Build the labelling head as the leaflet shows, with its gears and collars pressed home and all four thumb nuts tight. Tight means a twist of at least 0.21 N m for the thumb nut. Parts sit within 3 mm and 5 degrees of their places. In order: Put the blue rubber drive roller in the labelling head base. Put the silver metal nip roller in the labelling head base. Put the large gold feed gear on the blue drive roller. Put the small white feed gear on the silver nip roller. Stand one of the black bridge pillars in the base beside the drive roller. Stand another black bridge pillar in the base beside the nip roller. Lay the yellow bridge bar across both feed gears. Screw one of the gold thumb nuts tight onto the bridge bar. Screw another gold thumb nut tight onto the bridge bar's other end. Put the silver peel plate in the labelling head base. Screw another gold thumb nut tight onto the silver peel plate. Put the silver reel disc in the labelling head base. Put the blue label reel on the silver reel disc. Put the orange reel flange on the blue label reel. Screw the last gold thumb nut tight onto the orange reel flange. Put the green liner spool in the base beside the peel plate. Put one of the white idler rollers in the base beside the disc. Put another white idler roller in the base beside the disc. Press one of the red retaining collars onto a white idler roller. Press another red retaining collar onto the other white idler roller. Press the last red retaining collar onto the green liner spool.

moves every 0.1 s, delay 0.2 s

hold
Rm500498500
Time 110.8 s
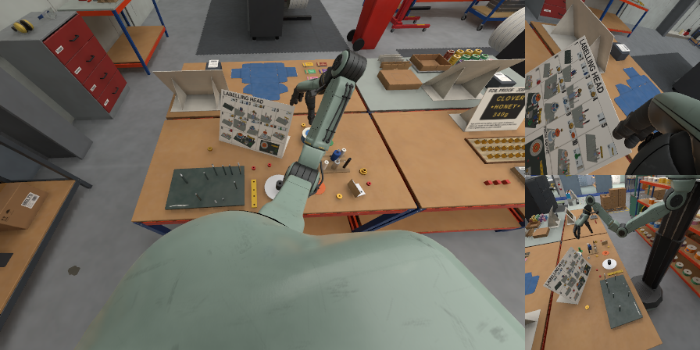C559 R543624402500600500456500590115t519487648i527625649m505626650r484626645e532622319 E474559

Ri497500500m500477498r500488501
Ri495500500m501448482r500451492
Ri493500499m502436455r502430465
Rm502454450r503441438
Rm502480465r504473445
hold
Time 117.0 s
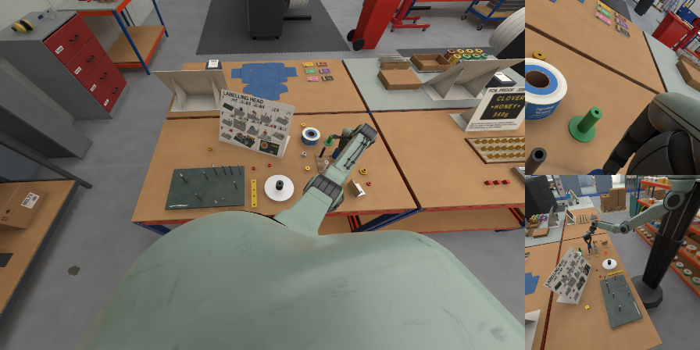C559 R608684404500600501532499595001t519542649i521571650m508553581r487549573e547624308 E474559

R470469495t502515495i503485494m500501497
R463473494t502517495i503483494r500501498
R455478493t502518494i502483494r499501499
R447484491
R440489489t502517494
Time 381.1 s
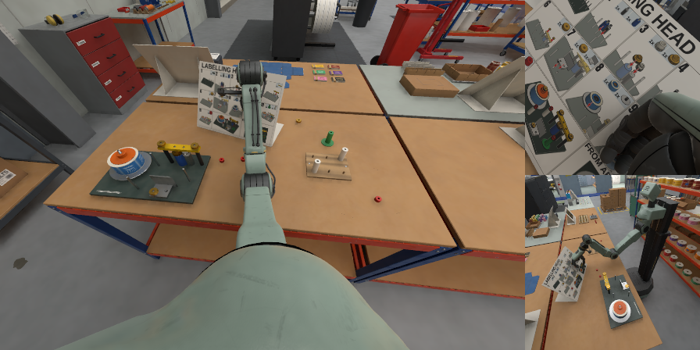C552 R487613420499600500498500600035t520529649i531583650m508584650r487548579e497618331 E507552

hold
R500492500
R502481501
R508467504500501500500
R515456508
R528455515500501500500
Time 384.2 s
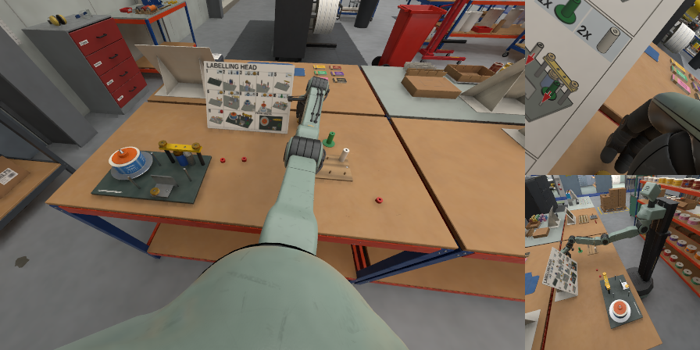C552 R553637455500600504510496599036t520529649i531584650m508584650r487548579e531589340 E507552

R500501500t500505500i500494500m500495500
Rt500505500i500494500m500495500
R500501500t499500500i500498500m500495500
Rt500502499i500497499m500499499
Rt500508498i499496499m500498499r500500498
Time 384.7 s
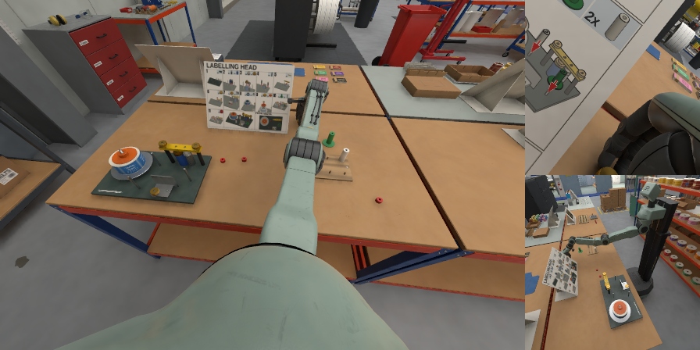C552 R553638455500600504510496599024t520534649i531576651m508577650r487548579e530590340 E507552

Rt501513497i499494498m500497498r500500496
hold
Rt501512497i499493498m500495498r500500496
R500499500r500500497
R500497500t501512497r500500497
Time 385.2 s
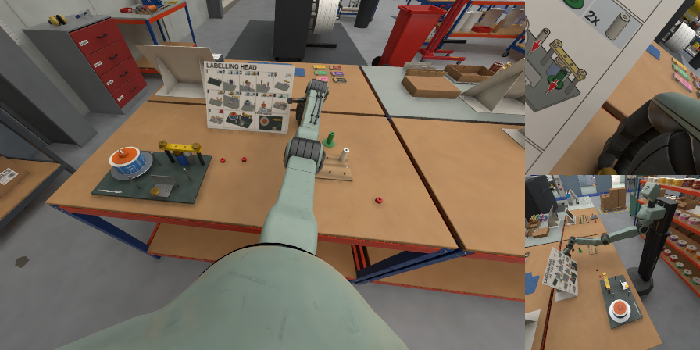C552 R553639455500600504510496599022t519535649i531575650m508577650r487548576e530590340 E507552

R500493500m500494498r500501497
R500490500t502513497r500501497
R500491500i499493498r500501497
Rr500501497
hold
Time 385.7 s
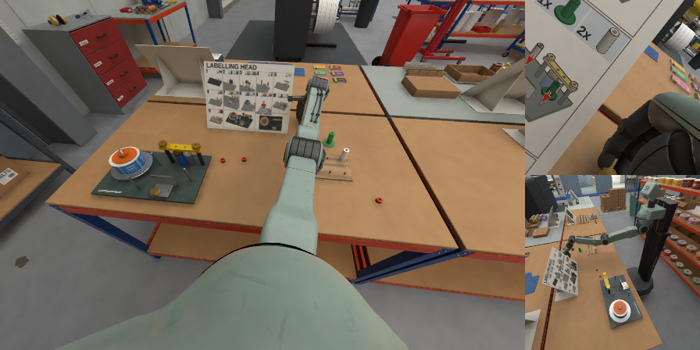C552 R553636455500600504510496599021t519535649i531575650m508576649r487549571e531590340 E507552

R500500500
Rr500502499
R500498500
R500495500e500496500
R500489500e500490500
R500483499e500484500
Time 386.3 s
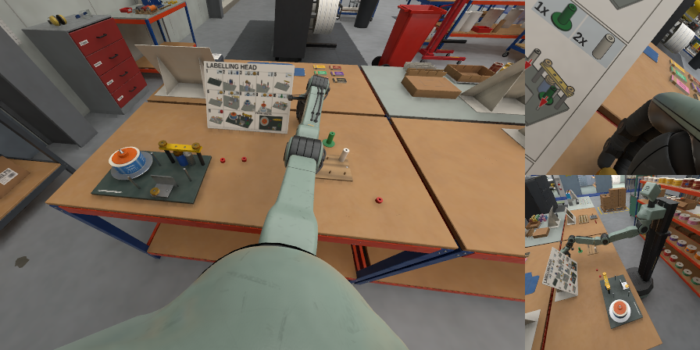C552 R553635455500600504510496599021t520535649i531575650m508576649r487552568e531589340 E507552

R500478499e500480500
R500475500e500478500
R500476500e500479501
R500479500e499480500
R500481500e499480500
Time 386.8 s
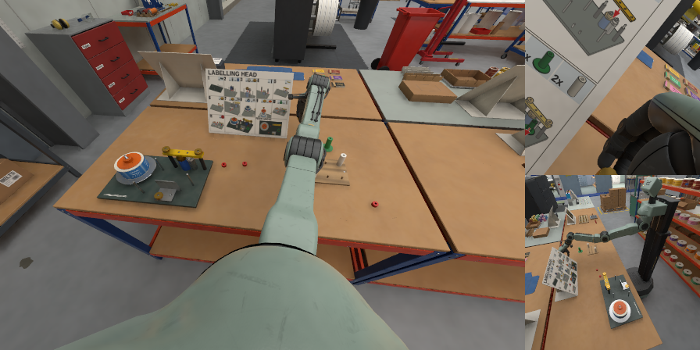C552 R553633455500600504510496599021t520535649i531575650m508576649r487552567e531589340 E507552

R499480500e499480500
R499479500e499480500
R500481500e500481500
R500482499e500482500
R500481499e500481500
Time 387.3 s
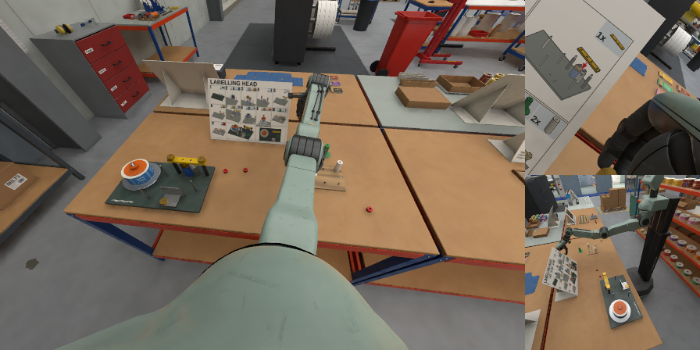C552 R553633455500600504510496599021t520535649i531575650m508576649r487552567e531588340 E507552

R500478500e500478500
R500478500e500478500
R500478500e500479500
R500480500e500480500
R500481500e500481500
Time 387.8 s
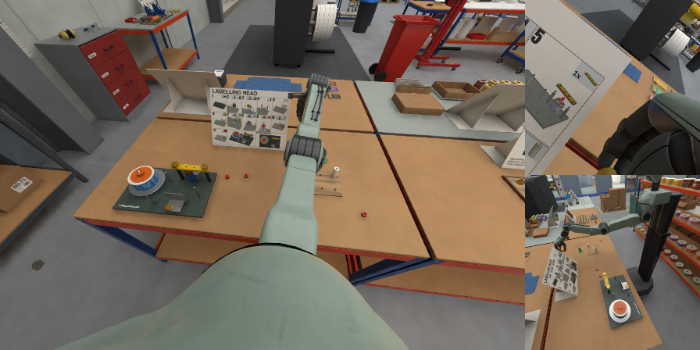C552 R553633455500600504510496599021t520535649i531575650m508576649r487552567e531589340 E507552

R500481500e500481500
R500482500t503513496e500482500
R500483500e500483500
R500486499e500484500
R500490500e499487499
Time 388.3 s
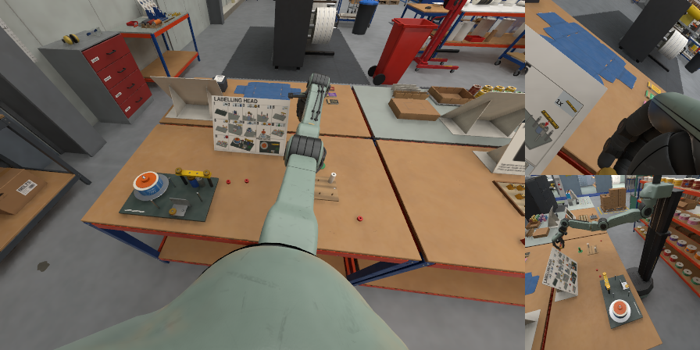C552 R553633455500600504510496599021t520535649i531575650m508576649r487552567e531588340 E507552

Re500493499
hold
R500500500
hold
hold
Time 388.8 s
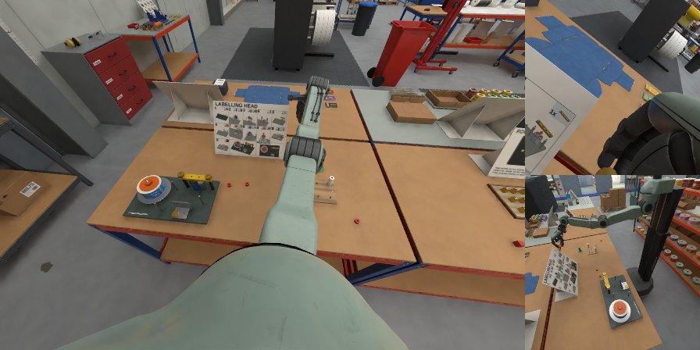C552 R553635455500600504510496599021t521535648i531575650m508576649r487552567e531589340 E507552

R499491499
R497483498500499500500
R489473495500498500500
R480467491500497500500
R471473488500496500500
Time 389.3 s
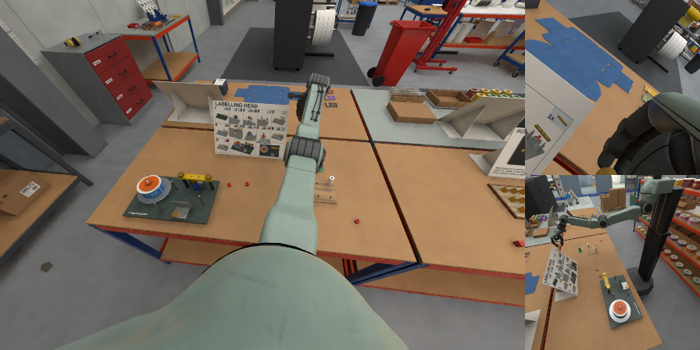C552 R552632454500600504509496600021t521535648i531575650m508576649r487552567e530589340 E507552

R465483485499496500500t500513497
R460489483499496500500
R453495480499496500500
R445501476499495500500
R441505474499493500500
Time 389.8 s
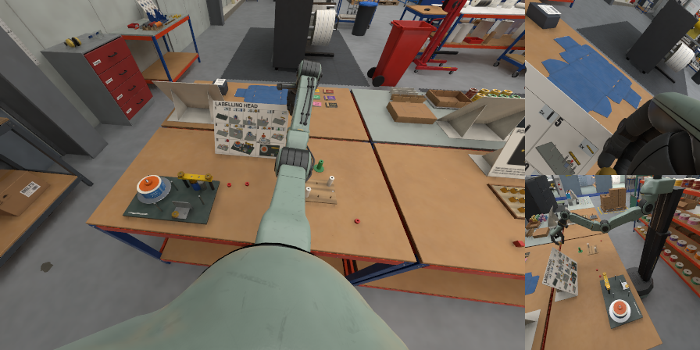C552 R536619448500600505502495600021t520535648i531575650m508576649r487552567e523600338 E507552

R440509474499493500500
R440511474498493501500
R440511474498492501500
R440511474499492500500
R439511474499492500500
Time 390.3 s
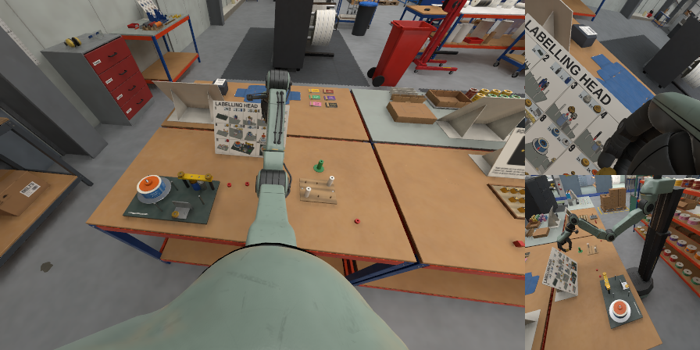C552 R504622434500600505491495599021t520535649i531575650m508576649r487552567e508617332 E507552

R440511474499491501500
R440511474499491501500
R441511474499492500500
R441510474499492500500
R440510474499492501500
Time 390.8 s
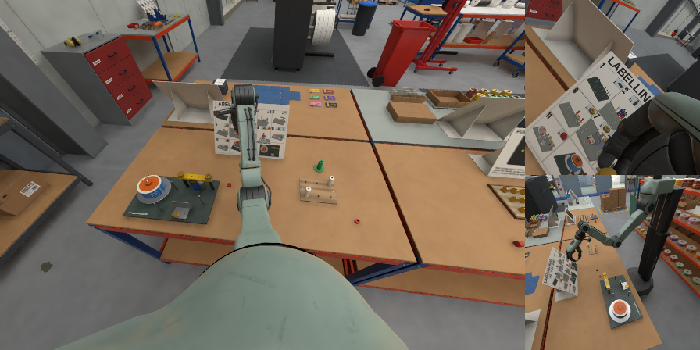C552 R471628420499600505475495597021t520535649i531575650m508576649r487552567e492628324 E507552

R440510474499492500500
R441511474499492500500
R441510475500492501500
R442510475500492501500
R442510474500492500500
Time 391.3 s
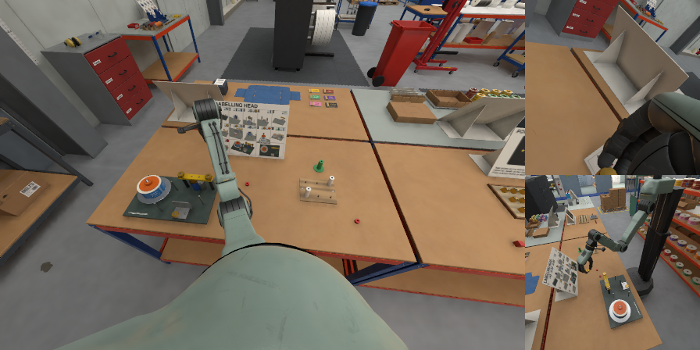C552 R437634405499600504461496592021t520535649i531575650m508576649r487552567e477633315 E507552

R441510474500493500500
R441510474500493501500
R442510474500493501500t502513497
R442511474500494501500
R442514475500494501500
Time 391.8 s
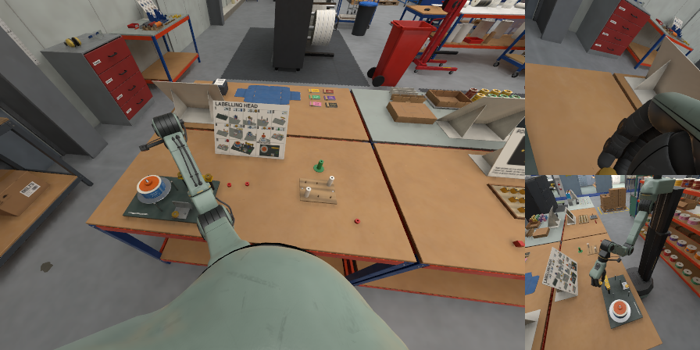C552 R404640391499600503448496585021t520535649i531575650m508576649r487552567e463634307 E507552

R444516475500494500500
R451519478500495500500
R459521482501496501500
R475519489
R490515496500499501500
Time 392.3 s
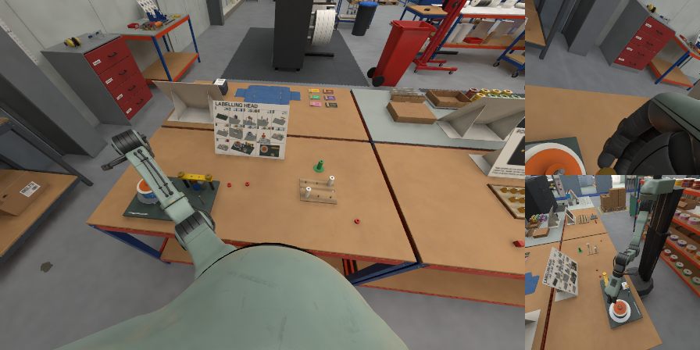C552 R373649377499600503439497579021t520535649i531575650m508576649r487552567e449631300 E507552

R498508499
R500503500
hold
hold
hold
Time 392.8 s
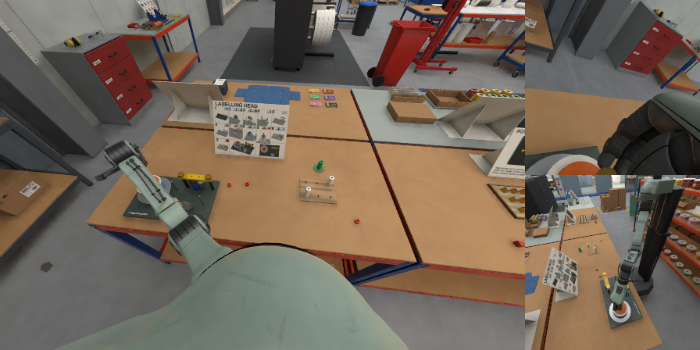C552 R365656374498600503437497578021t520535649i531575650m508576649r487552567e447631297 E507552

R501502500
R501505499
R501506499
R500505499
R500504500
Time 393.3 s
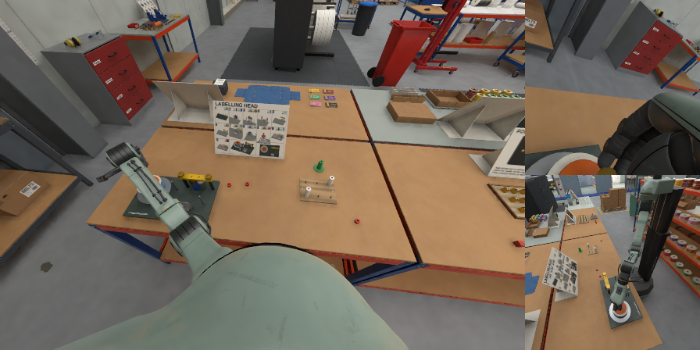C552 R365657374498600503437496578021t520535649i531575650m508576649r487552567e447632297 E507552

R500503500
R501502500
hold
hold
hold
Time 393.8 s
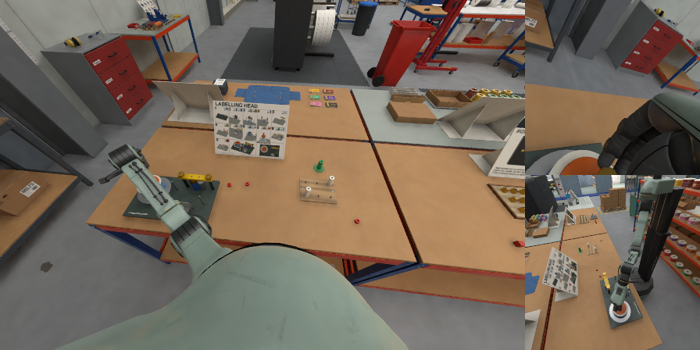C552 R365659374498600503437496578021t520535649i531575650m508576649r487552567e448633296 E507552

R500501500
R500503500500500501500
R500503500
R501502500500502501500
R501502500500514500500
R500501499500527500500
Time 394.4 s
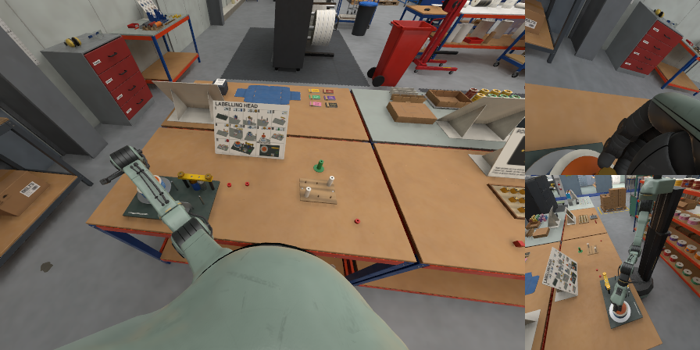C552 R365660374497600503437496578021t520535649i531575650m508576649r487552567e448634296 E507552

R499500499500534500500
R499500500500536500500
R499500500500535499500
R499500500500535499500
R500500501501530499500t501509498i499495499m500497499
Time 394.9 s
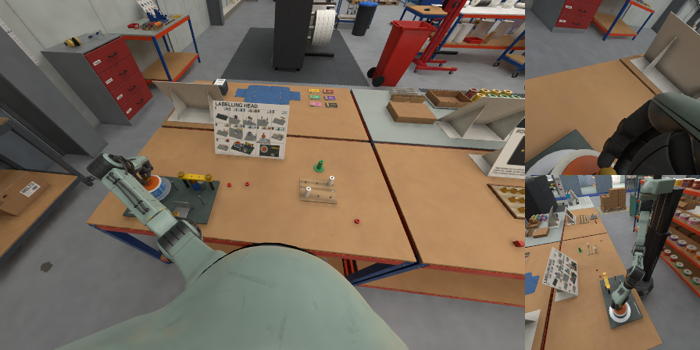C552 R365661374498600503488496599021t520535649i531575650m508576649r487552567e442630293 E507552

R501499503501516498500t500502500i500499500m500499500
R502498506500505498500t501500500i500501500m500501500
R503499509t501500500
R502500512i500502500m500502500
R498500512t500504499i500502500m500502500
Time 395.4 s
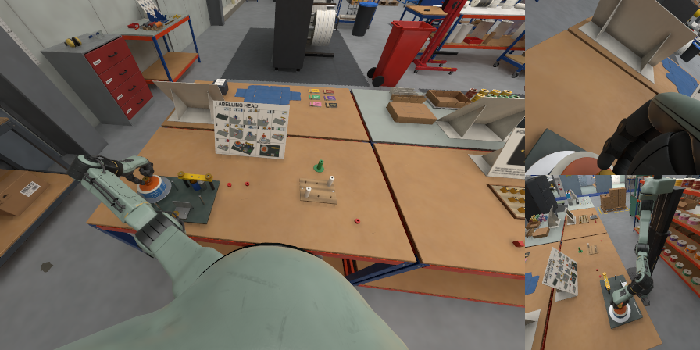C552 R366661376501600504523496597026t519530650i531575650m508576650r487552567e432619294 E507552

R495501513t501506498i500505500m500504500
R495501514t502506498i500509500m500507500r500498504
R498501515t503509498r500497508
R503500515t501511498r500497508
R509499514t498513498r500499506
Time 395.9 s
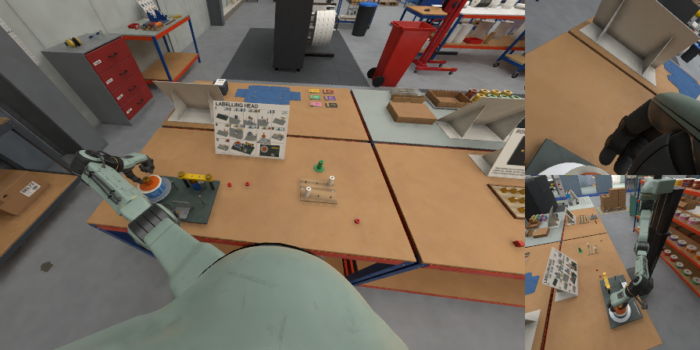C552 R363661381501600504523496597044t521519650i531582650m508583650r487551570e430613298 E507552

R514499510t495512498i499500500r500499505
R516500503t492509498
R516501496499499500500t489504499
R512501491t490497500
R506501488t494494501
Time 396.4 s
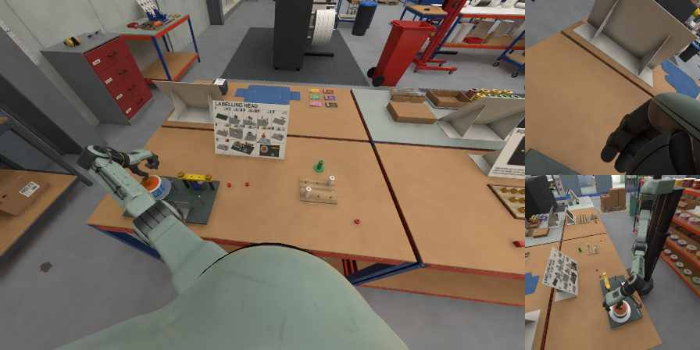C552 R368660385501600504523496597029t522537646i530585650m508585650r487548579e432613299 E507552

R501501487t496491502
R496502487t499489502
R492502489t502487503
R488501494t505487503
R486501498t509490503
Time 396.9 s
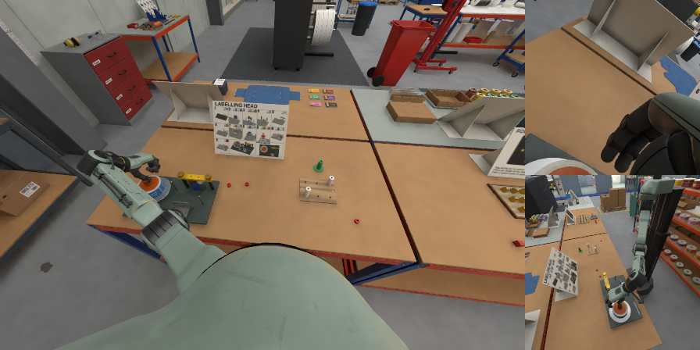C552 R369660379501600504523496597032t511534646i530585650m508585650r487548579e434620296 E507552

R487501503t512495502
R490500507t512501501
R494499511t509505500
R497499512t505508499
R502499512t501510499
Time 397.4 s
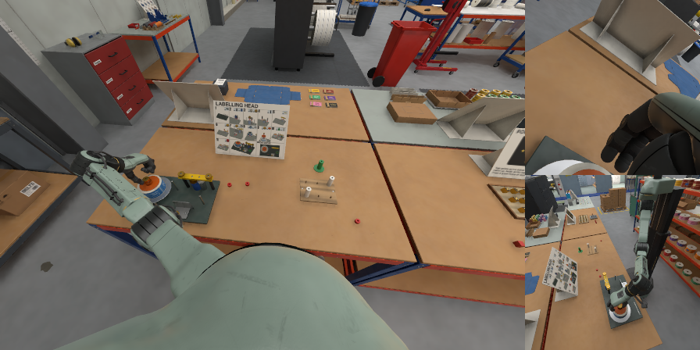C552 R364661380501600503522496597048t521518650i530585650m508585650r487548579e431615297 E507552

R507500512t499511498
R512500509t496511498
R516500505t493509499
R516500498t491507499
R514500492t489503500
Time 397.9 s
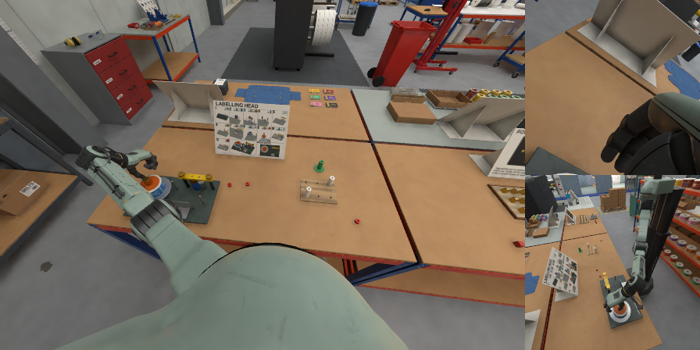C552 R366661385500600504523496597039t532526648i530585650m508585650r487548579e431612300 E507552

R510501487t486496501
R504503485t486491501
R496503485t487486502
R490501487t493484502
R488501493t500484503
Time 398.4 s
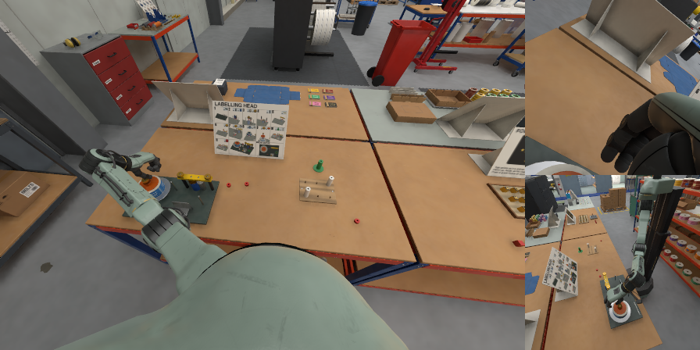C552 R370661380500600504523496597027t515539646i530585650m508585650r487548579e434620297 E507552

R488501498t504488502
Rt508493502
Rt510499501
Rt510502501
R501499501t508505500
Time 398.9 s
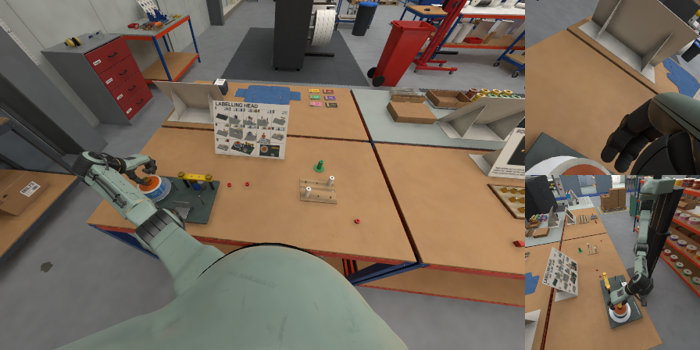C552 R366661378501600504522496597047t512518649i530585650m508585650r487548579e432618296 E507552

R500500502500499500500t506507500
R495500504500495500500t505509499
R491500506500492500500t504511499
R491500509501491500500t503513499
R494500511501491500500t501513498
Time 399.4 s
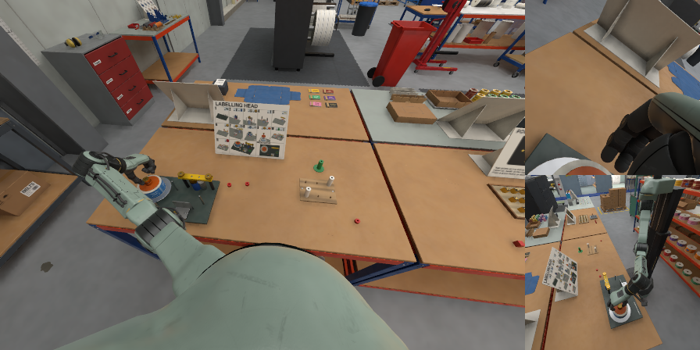C552 R365661379501600503517497598047t521518650i530585650m508585650r487548579e432617296 E507552

R499499513500490500500t499514498
R503499513500490501500t497512498
R508500510500490501500t494509498
R512501506500490500500t492505499
R512501500500490500500t491500500
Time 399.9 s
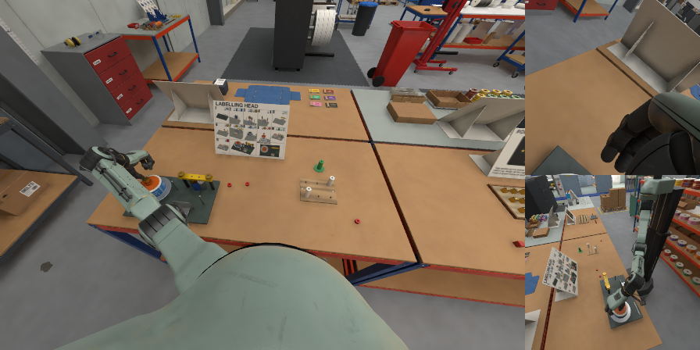C552 R363661384500600504499496600034t527532648i530585650m508585650r487548579e434617299 E507552

R510501494500490500500t493496501
R506501491500490500500t496493501
R503501489500491500500t498490502
R500502487499491500500t500487503
R496502487499490500500t502485503
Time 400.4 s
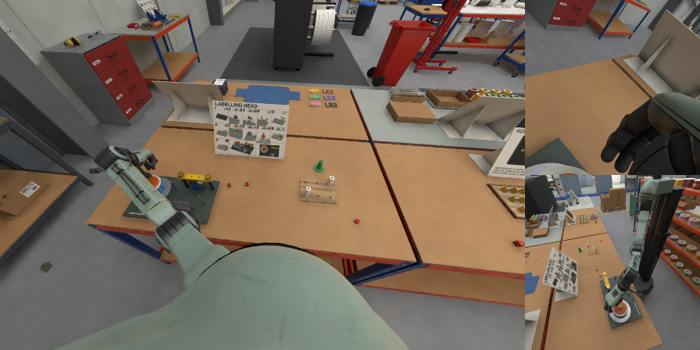C552 R367661383499600504481495598027t516538646i530585650m508585650r487548579e441625298 E507552

R490501489500490500500t505485503
R486502491500490500500t508489502
R485501495500490500500t510495501
R486500499500491500500t510501500
R488500502500491500500t508506500
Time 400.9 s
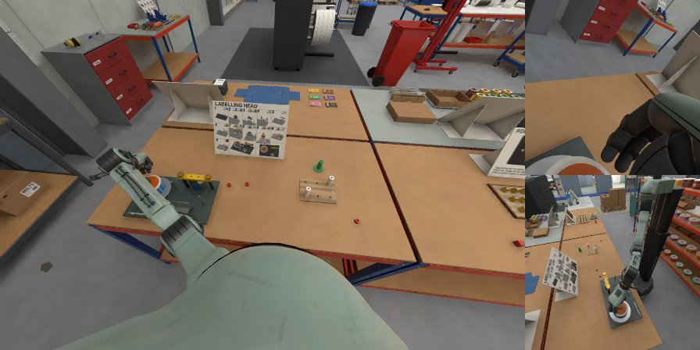C552 R364661378499600504463496593048t515518649i530585650m508585650r487548579e443629296 E507552

R489500505500491501500t504509499
R491500508500491501500t501511499
R495499511500490500500t498511499
R501499512500490500500t496510499
R506499511500491501500t493508499
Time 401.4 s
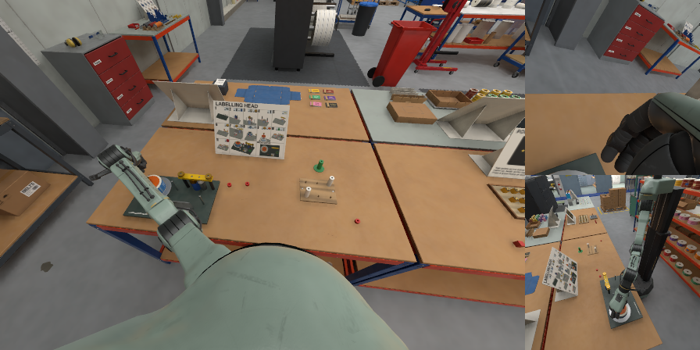C552 R358661380498600503447496585044t526522649i530585650m508585650r487548579e442626299 E507552

R512500508500491501500t491505499
R515500504500490500500t489500500
R514501498500490500500t488494501
R511502493500490500500t490488502
R507502489499489499500t493484502
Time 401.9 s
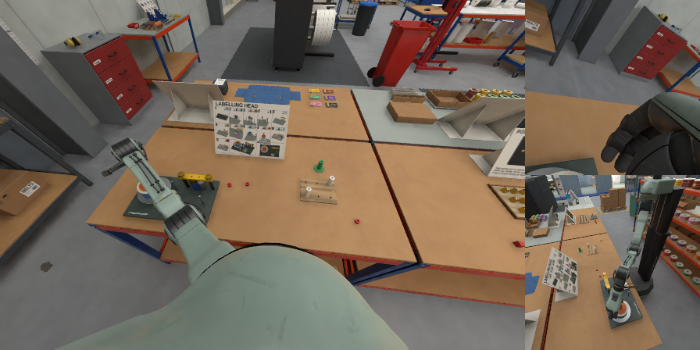C552 R361661383497600503433496574025t523541646i530585650m508585650r487548579e445625302 E507552

R503502487499490499500t498483502
R498502487499491500500t502485502
R495502487499491500500t506490502
R495501492t508495501
Rt508501501
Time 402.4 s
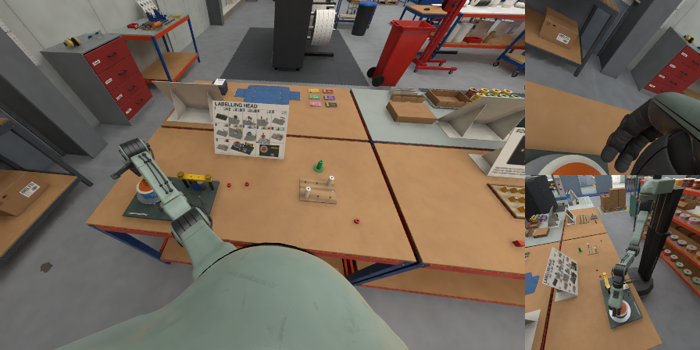C552 R362661378497600503420496560044t511521648i530585650m508585650r487548579e448629302 E507552

R500500500t507505500
Rt506508500
Rt505509500
Rt505511499
Rt504512499
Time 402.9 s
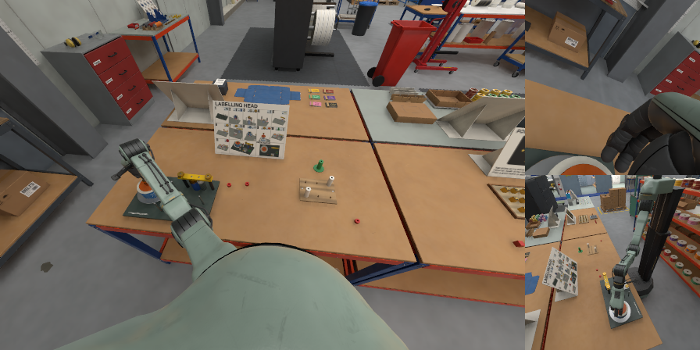C552 R362661377497600502419496558048t519518649i530585650m508585650r487548579e448629302 E507552

R498500501t504513499
Rt503514498
R497499500t503515498
R493499498500497501500t502516498
R489499496501495501500t502517498
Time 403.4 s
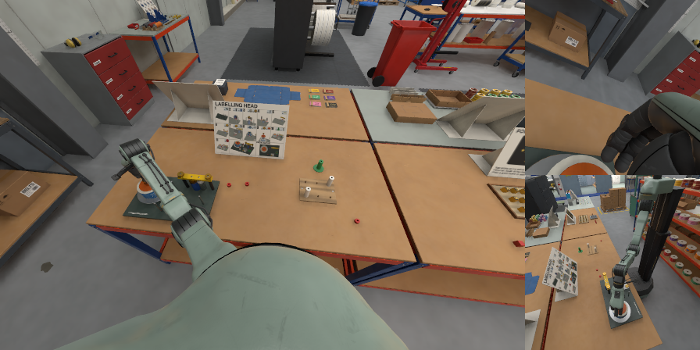C552 R362661377497600502419497558046t521520649i530585650m508585650r487548579e448629302 E507552

R487499497501495500500t501518497
R486499501500495500500t500519497
R487499506500494501500t497518497
R491499510500494501500t495511498
R497500511500494500500t495503499
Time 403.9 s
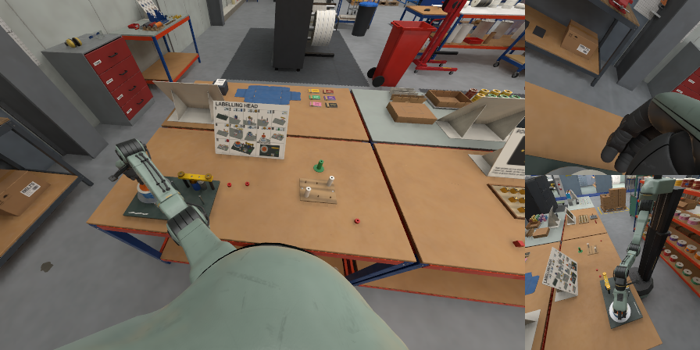C552 R357661375497600502414496550032t525534648i530585650m508585650r487548579e446626303 E507552

R502499511500494500500t498491502
R505499508501495501500t499488502
R508500505501495501500t499488502
R512501502500494500500t498487502
R514501499499494499500t497484502
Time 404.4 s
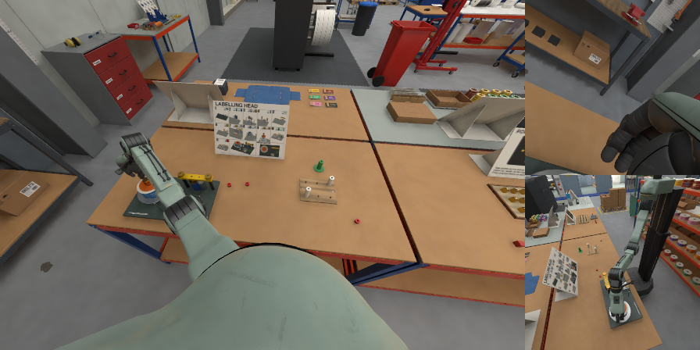C552 R356661380496600502409495540027t521538647i530585650m508585650r487548579e445620308 E507552

R515501495499495499500t497480503
R512501489499494500500t500477504
R506502485500494500500t504480503
R498502485500495500500t507488502
R494501488499495499500t505497500
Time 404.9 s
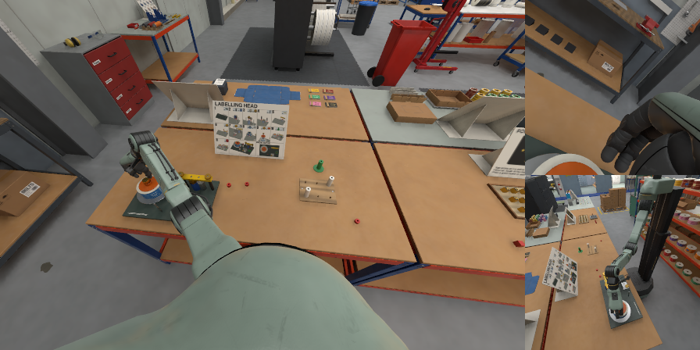C552 R361661378496600501405496530043t515522649i530585650m508585650r487548579e448622309 E507552

R494501491499494499500t504502500
R493500493500494500500t502506500
R491499495500495500500t501509500
R488499499500495500500t500511499
R487499504500494501500t499514499
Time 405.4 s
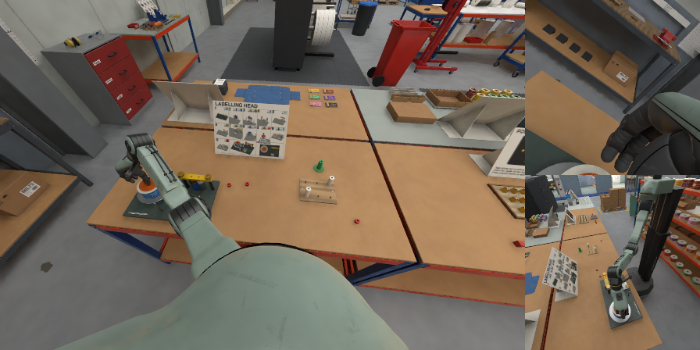C552 R359661372497600501402496519052t521514650i530585650m508585650r487548579e447623308 E507552

R490500509500494501500t496517498
R495499513500495500500t493517498
R498499514501495500500t491512498
R499499511501494501500t489505499
R498500506500494501500t493500500
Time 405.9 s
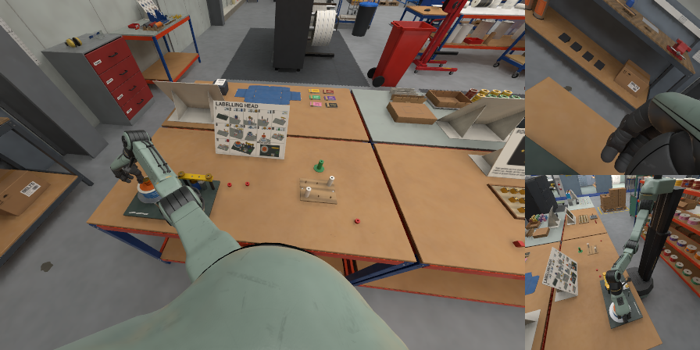C552 R354661375497600500401497510033t525533648i530585650m508585650r487548579e444613312 E507552

R496499506500495500500t498495501
R495499506500495500500t502494501
R496499505500495500500t503494501
R508499506500493500500
R525498507501488500500
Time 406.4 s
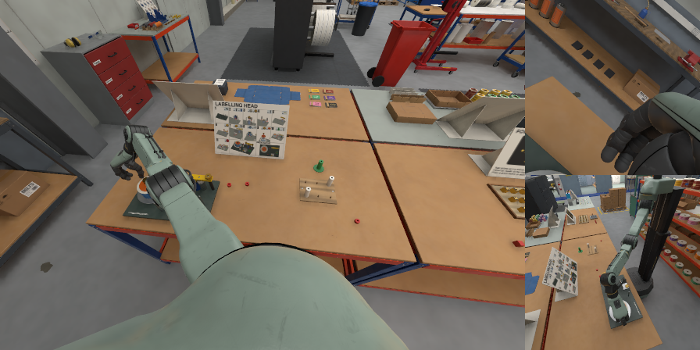C552 R352662379496600500400496499036t518530648i530585650m508585650r487548579e440597319 E507552

R529500504500486500500
R520502495500489499500
R513501487500491498500
R512504482500492497500
R509502486500494498500
